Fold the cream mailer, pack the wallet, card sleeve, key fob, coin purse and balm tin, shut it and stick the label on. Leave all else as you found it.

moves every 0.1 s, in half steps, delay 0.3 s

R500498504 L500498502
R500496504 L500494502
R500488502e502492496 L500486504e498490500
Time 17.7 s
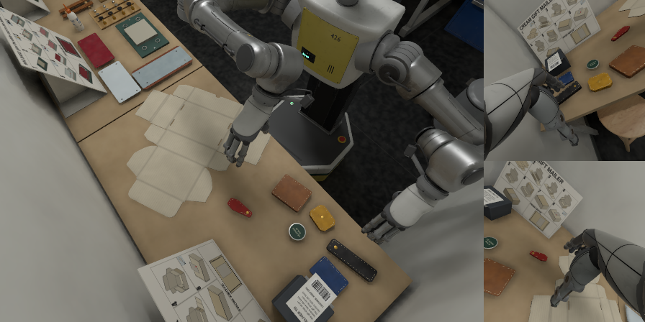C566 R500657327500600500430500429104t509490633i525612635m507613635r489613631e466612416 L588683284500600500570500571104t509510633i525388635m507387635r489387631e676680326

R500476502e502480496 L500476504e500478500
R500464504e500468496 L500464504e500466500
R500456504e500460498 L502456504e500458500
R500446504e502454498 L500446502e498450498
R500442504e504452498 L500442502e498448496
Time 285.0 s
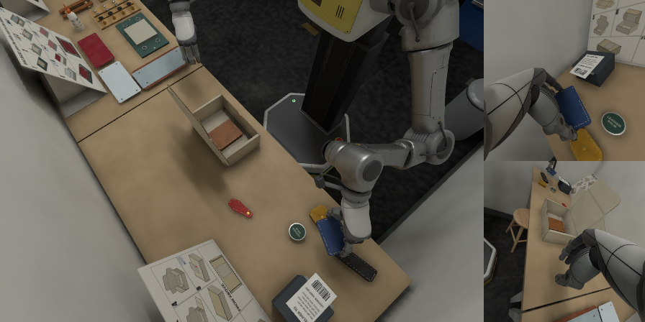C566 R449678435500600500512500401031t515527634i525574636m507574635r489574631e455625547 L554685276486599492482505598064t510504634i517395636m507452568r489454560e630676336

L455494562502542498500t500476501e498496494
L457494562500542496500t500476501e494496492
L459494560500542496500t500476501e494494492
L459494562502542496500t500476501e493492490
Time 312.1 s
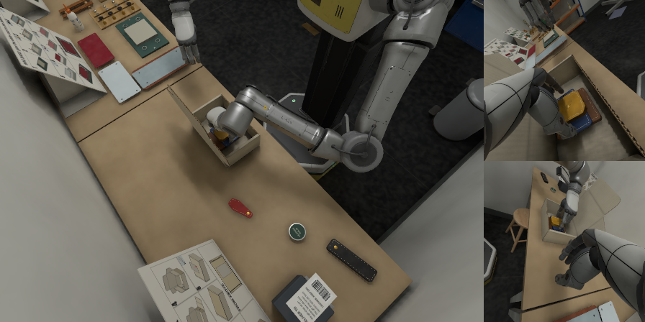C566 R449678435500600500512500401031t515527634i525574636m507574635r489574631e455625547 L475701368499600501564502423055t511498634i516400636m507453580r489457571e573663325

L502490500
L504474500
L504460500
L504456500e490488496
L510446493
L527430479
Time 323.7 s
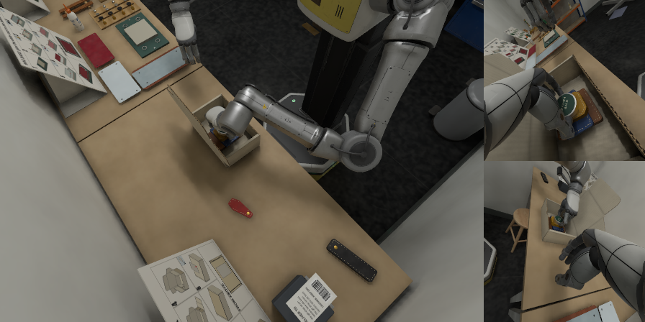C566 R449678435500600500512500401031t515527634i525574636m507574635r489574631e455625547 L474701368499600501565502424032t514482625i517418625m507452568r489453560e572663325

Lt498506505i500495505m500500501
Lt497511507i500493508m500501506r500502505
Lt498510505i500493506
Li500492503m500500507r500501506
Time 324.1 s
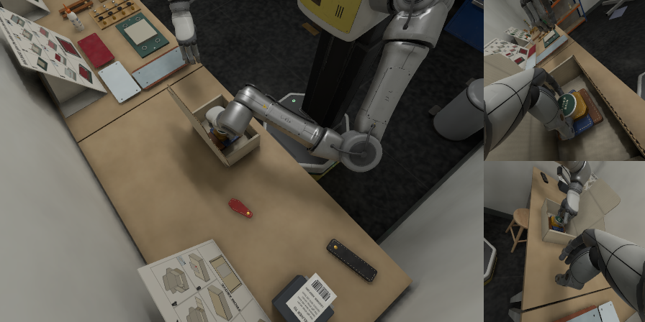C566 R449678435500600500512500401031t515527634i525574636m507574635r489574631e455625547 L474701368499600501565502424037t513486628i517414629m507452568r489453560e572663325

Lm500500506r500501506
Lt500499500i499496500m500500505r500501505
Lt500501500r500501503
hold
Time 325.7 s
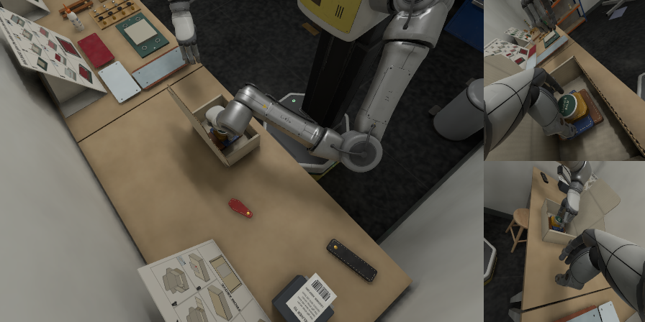C566 R449678435500600500512500401031t515527634i525574636m507574635r489574631e455625547 L474700368499600501565502424052t511496634i516402635m507453580r489456572e572662325

L502482500
L504466500
L502456500
L506452496500502500500
L523442483
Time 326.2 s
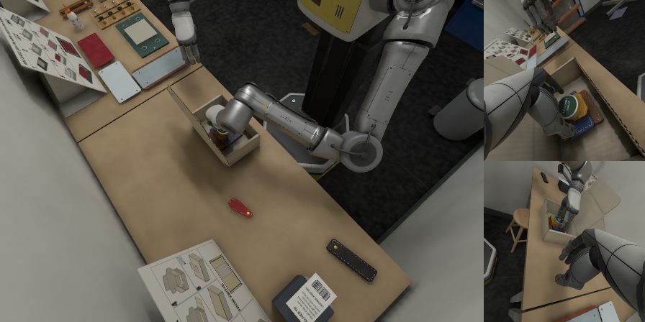C566 R449678435500600500512500401031t515527634i525574636m507574635r489574631e455625547 L474698368499600501565502424052t511496634i516402635m507453580r489456572e572662325

L542436466
L557452443e550478464
L564474423
L569490411
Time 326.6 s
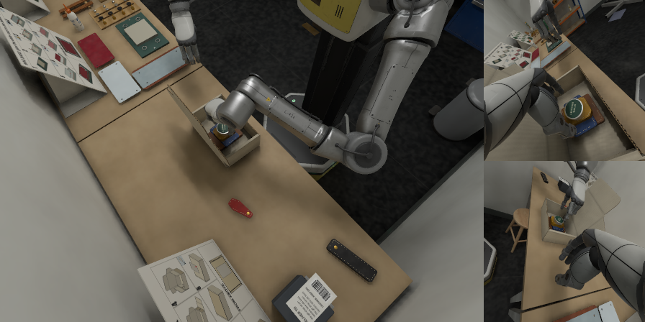C566 R449678435500600500512500401031t515527634i525574636m507574635r489574631e455625547 L478686365499600501564502423052t511496634i516402635m507453580r489456572e574656320

L569494409
L567498411
L564500413
L562500417500496498500
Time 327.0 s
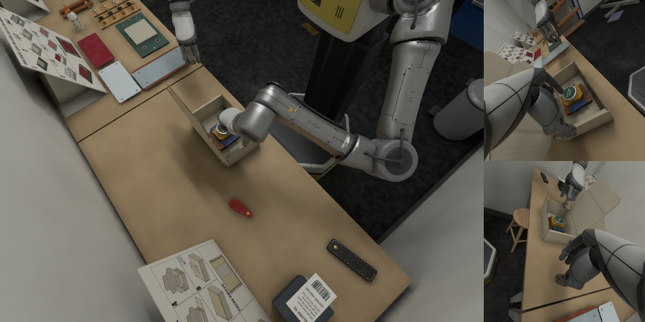C566 R449678435500600500512500401031t515527634i525574636m507574635r489574631e455625547 L491682349498600501564502423052t511496634i516402635m507453580r489456572e589652313

L558500425500490498500
L543500444502480500500
L530500461502470500500
L523500471502464500500
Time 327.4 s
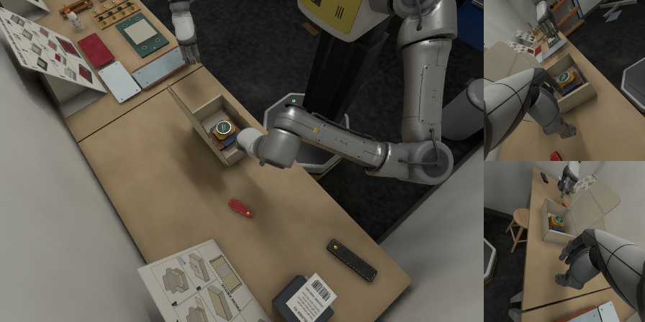C566 R449678435500600500512500401031t515527634i525574636m507574635r489574631e455625547 L504682332499600502566502425053t511496634i516402635m507453580r489456572e604647309

L521500473502462498500
L517500473502462500500
L515500471502462500500
L511502471502462500500
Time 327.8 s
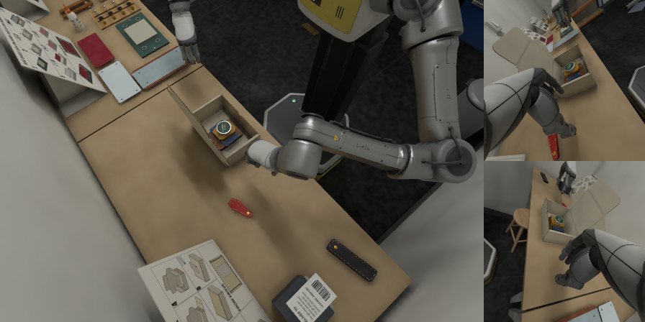C566 R449678435500600500512500401031t515527634i525574636m507574635r489574631e455625547 L509682326498600503580503440053t511496634i516402635m507453580r489456572e612647310

L508504468500462500500
L502504468500462500500
L498506468502462500500
L492506470502462500500
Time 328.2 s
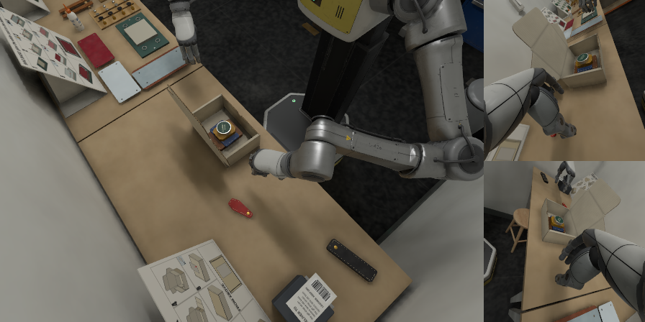C566 R449678435500600500512500401031t515527634i525574636m507574635r489574631e455625547 L511683319497600504594504467053t511496634i516402635m507453580r489456572e621648311

L487508471500462500500
L483508475500462500500
L481508479500464502500e477536517
L477508483500464502500
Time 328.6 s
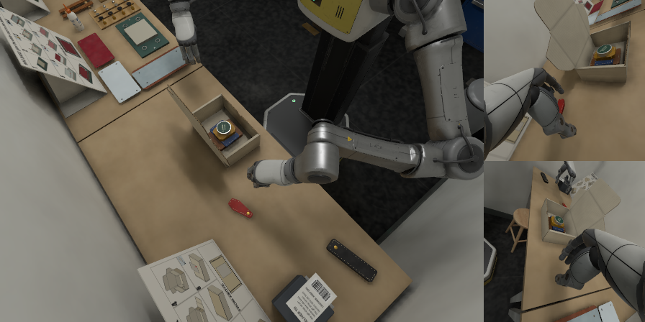C566 R449678435500600500512500401031t515527634i525574636m507574635r489574631e455625547 L509684312497600505600504494053t511496634i516402635m507453580r489456572e622651313

L475508485500462500500
L473508485502462500500
L473508483502462500500
L473510485500462500500
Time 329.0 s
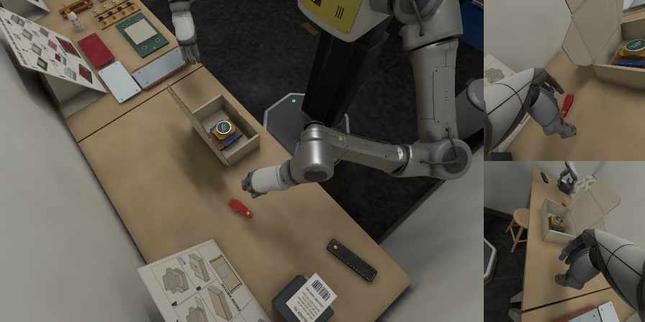C566 R449678435500600500512500401031t515527634i525574636m507574635r489574631e455625547 L505686308495600505598504521053t511496634i516402635m507453580r489456572e617658316

L473510485500462500500
L475510485500462500500
L475512485500462500500
L475514487500462500500
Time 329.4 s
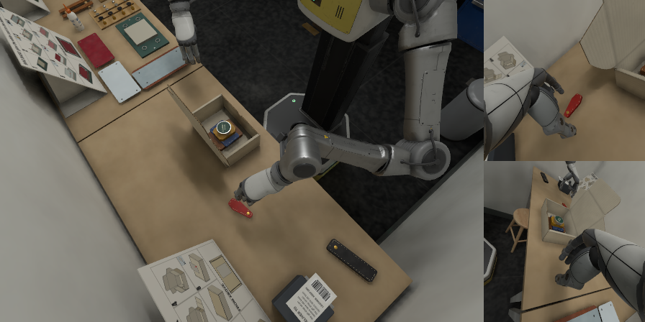C566 R449678435500600500512500401031t515527634i525574636m507574635r489574631e455625547 L499688304493600505589503546053t511496634i516402635m507453580r489456572e609664320

L477516487500464498500
L477520487500464498500
L477526489500466500500
L482536491500478500500
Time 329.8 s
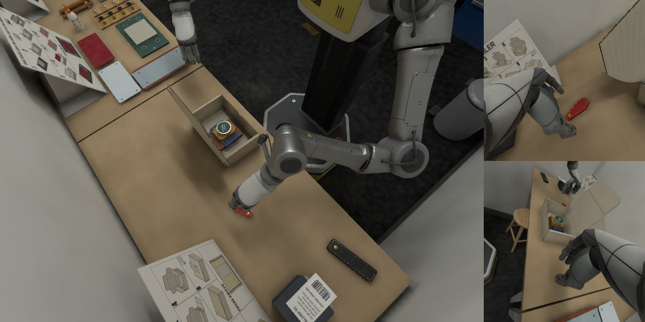C566 R449678435500600500512500401031t515527634i525574636m507574635r489574631e455625547 L494691301492600505575503566053t511496634i516402635m507453580r489456572e603668323

L488542493
L496530496
hold
hold
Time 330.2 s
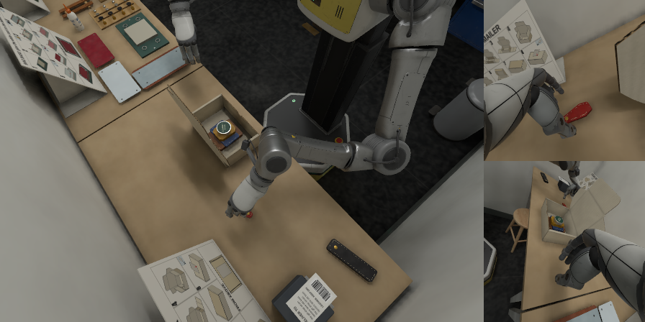C566 R449678435500600500512500401031t515527634i525574636m507574635r489574631e455625547 L489698298492600504561501579053t511496634i516402635m507453580r489456572e594673328

L502498502
hold
hold
L500532500500496500500t501495499i500504499
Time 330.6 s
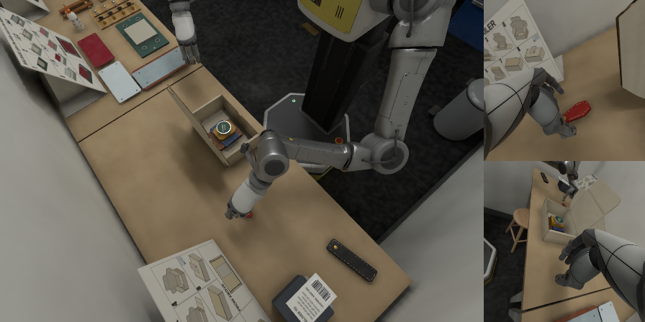C566 R449678435500600500512500401031t515527634i525574636m507574635r489574631e455625547 L489700298492600504562502579053t511496634i516402635m507453580r489456572e594674328

L498562502500492500500t502492496i501508496
L498566502t502490492i500510492
L498546502t501495495i500505495
L502530502t501496495i500504495
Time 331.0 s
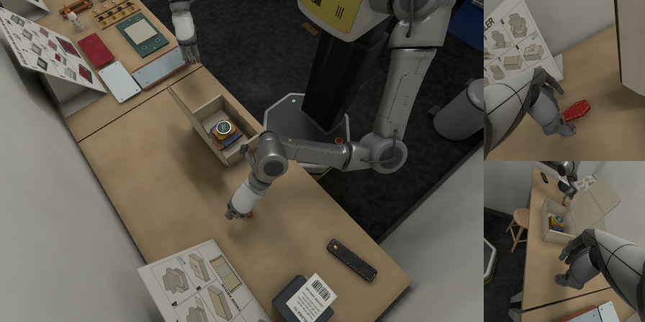C566 R449678435500600500512500401031t515527634i525574636m507574635r489574631e455625547 L489706298492600504559501580045t512491632i516407634m507453580r489456572e594676331

L502516502t500498500i500502500
L502512500t500493500i501507499m500500497r500500498
Lt500487499i501513498r500500497
Lt501485498i502513497m500500496r500500497
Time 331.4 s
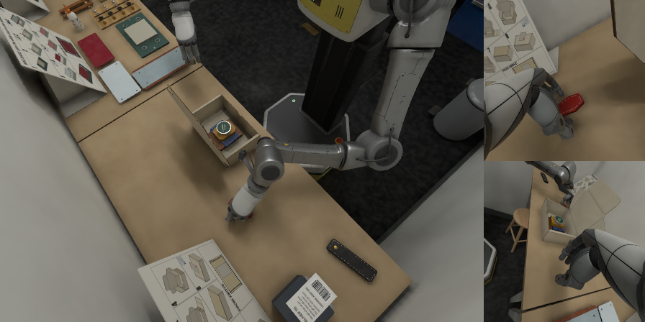C566 R449678435500600500512500401031t515527634i525574636m507574635r489574631e455625547 L488712299492600504559502581034t514484625i516415627m507453580r489456572e594678333

Lt501488499i501507498m500500497r500500497
Lt500505498i499490498m500500503r500500503
Lt499511500i498485500
Lt498512500i498486500
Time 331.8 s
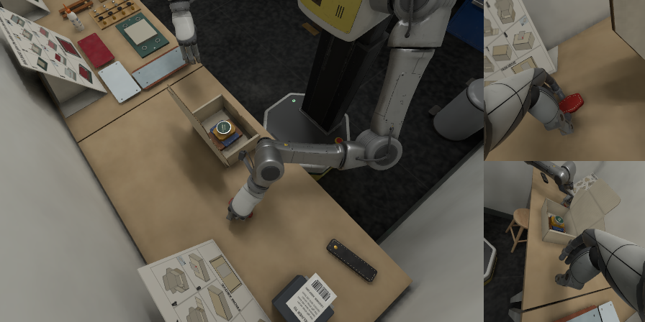C566 R449678435500600500512500401031t515527634i525574636m507574635r489574631e455625547 L488713298492600504559501581018t516474623i518428625m507452576r489456568e593678333

Lt498510501i498490501m500500501
hold
L504504500t500497500i500505500
Lt501490500i501511500
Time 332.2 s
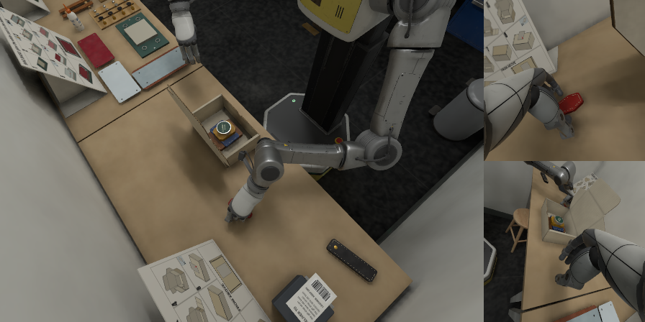C566 R449678435500600500512500401031t515527634i525574636m507574635r489574631e455625547 L488713298492600504559502581034t514483622i516413624m507453580r489456572e593678333

L504506500t502487500i502515500
Li502512500
Li501510500
Li500505500
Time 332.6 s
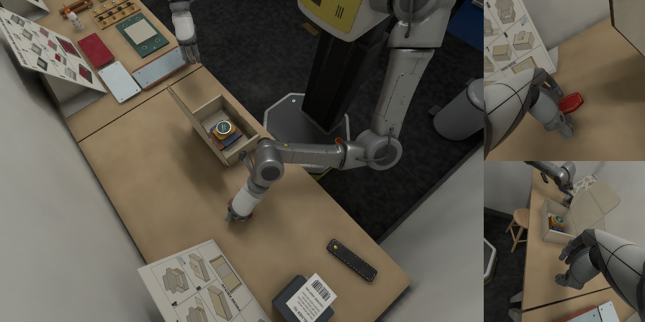C566 R449678435500600500512500401031t515527634i525574636m507574635r489574631e455625547 L488713298492600503559502581026t515478622i516419624m507453580r489456572e594678333

L504502500t498505501i500503499r500500499
L504494500t499499500i501508497m500500497r500500497
L504484500t499493498i502513494e501490490
L504474498t500490498i502511496m500500496r500500497
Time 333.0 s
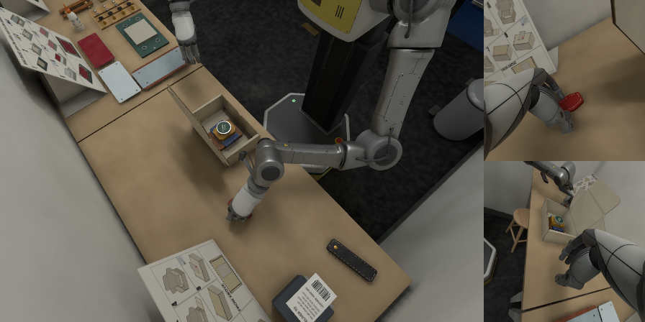C566 R449678435500600500512500401031t515527634i525574636m507574635r489574631e455625547 L488713298492600503559502581017t516473622i517427624m507453580r489456571e594678333

L506462496t501486495i502512497m500500497r500500497
L506448496t500490497m500500497r500500497
L504444494t500495498i501506499m500500497r500500497
L502466496t500495499m500500497r500499497
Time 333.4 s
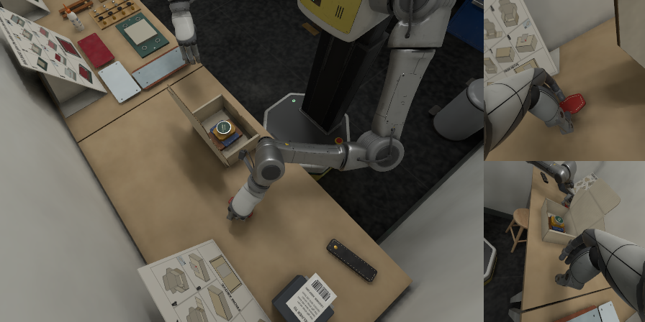C566 R449678435500600500512500401031t515527634i525574636m507574635r489574631e455625547 L489709298492600504559502581015t516473622i519433622m507453575r489456567e594676331

L502488498t500494498m500500497r500499497
Lt500494498m500500497r500499497
hold
L504490502500504500500t500494498m500499498r500499498
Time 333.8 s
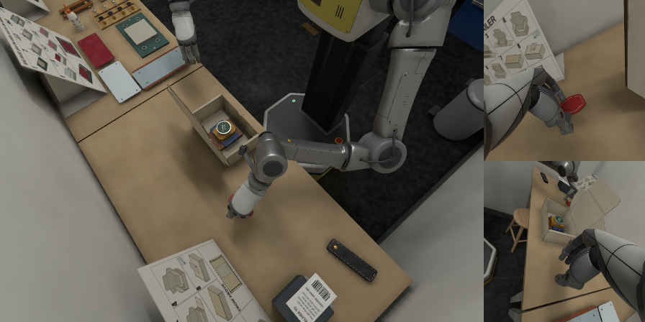C566 R449678435500600500512500401031t515527634i525574636m507574635r489574631e455625547 L489702297492600504559502581015t516474622i519433623m507453571r489455563e593674329

L508468504500512500500
L512452509500522502500
L518454509500530502500t501493499i501506498m500500499r500499500
L521468511500536500500t501491498i501507497
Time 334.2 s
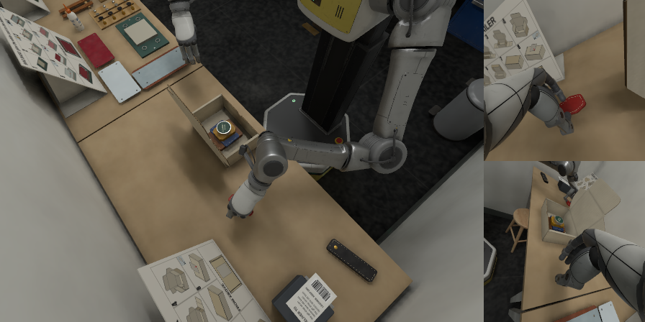C566 R449678435500600500512500401031t515527634i525574636m507574635r489574631e455625547 L489699298492600504562502579016t516475622i519434623m507452569r489454560e594673328

L523476511502538500500t501490498i501509497
L525478513502538500500t501488497i502510496
L527480515502538500500t501487496i502511495
L527482517500538500500t501485496i502512495
